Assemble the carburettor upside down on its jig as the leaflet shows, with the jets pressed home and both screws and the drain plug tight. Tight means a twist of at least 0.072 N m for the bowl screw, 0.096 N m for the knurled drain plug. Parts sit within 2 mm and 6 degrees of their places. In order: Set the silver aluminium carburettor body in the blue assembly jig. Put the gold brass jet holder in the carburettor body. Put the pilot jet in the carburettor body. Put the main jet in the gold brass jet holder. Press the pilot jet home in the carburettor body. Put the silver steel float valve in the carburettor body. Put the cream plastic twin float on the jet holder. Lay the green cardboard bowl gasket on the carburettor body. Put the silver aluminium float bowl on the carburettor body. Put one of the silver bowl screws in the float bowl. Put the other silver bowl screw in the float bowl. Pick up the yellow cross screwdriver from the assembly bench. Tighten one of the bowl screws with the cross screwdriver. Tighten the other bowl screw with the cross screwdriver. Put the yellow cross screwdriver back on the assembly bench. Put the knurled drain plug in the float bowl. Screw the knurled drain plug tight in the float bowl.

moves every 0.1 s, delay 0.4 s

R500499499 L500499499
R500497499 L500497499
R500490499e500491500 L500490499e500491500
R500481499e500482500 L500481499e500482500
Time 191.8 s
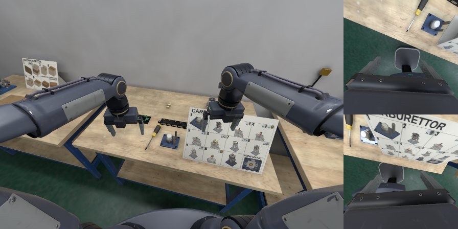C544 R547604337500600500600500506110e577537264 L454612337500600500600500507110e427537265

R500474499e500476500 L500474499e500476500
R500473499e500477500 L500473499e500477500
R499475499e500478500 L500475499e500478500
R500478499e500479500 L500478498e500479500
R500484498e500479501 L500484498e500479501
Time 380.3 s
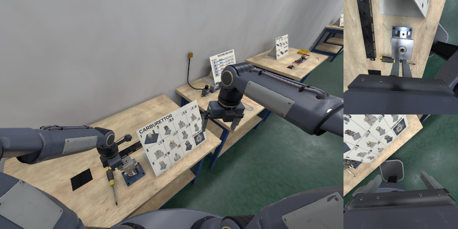C544 R547603337500600500600500506110e577537265 L437655321500600500560500420008e423539270

L500503499
hold
hold
hold
hold
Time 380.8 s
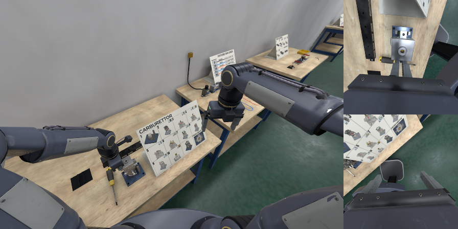C544 R547603337500600500600500506110e577537264 L437657321500600500560500420008e423540271

hold
L500500498
L500501498
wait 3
L501500499500500500514
L501500499500500500513
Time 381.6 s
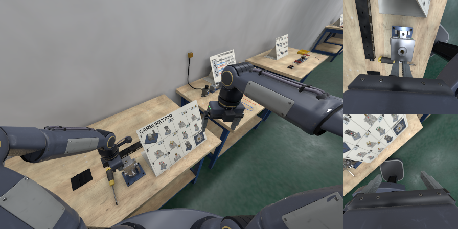C544 R547603337500600500600500506110e577537265 L437658321500600500560500420008e423540272

hold
hold
hold
hold
hold
hold
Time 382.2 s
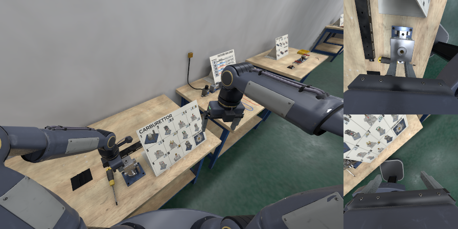C544 R547603337500600500600500506110e577537265 L437658321500600500560500420021e423540272

L499488499
L497476501
L489473514
L480481528
L474493540
L475505542
L480518543
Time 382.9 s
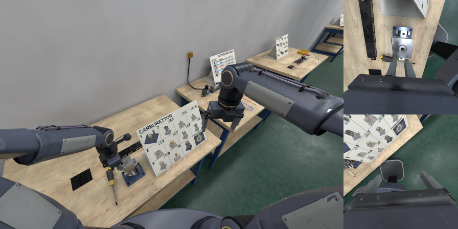C544 R547603337500600500600500506110e577537265 L436652322500600500560500420021e422539268

L488528541
L493535539
L498537538
L509533537
L521527535
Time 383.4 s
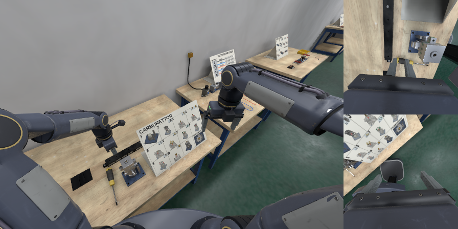C544 R547603337500600500600500506110e577537264 L425654342501600499560499420021e421544280

L533520533
L540516532
L543514531
L541515529
L531517521
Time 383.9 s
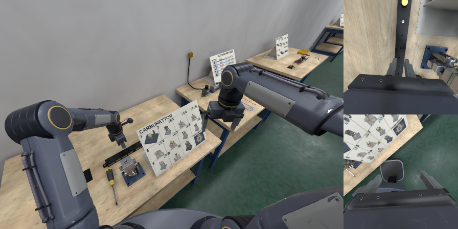C544 R547603336500600500600500506110e577537264 L429670362500600499560499420021e423558302

L520519512
L508517505
L502512501
L499506500
hold
